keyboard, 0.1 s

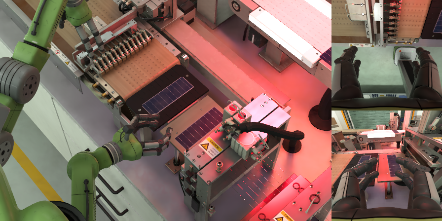R -40 1322 792, 78 22 59, 61 0 -79, 39, tips 18 -28 146, 18 28 147, -18 29 147, -18 -28 147. L -272 1234 1056, 0 100 0, 65 0 -76, 126, tips 18 74 147, 18 -74 147, -18 -74 147, -18 74 147. Camera 1592, -2 84 54, 100 2 0

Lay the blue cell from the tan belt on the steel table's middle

R> a8 r3 s2
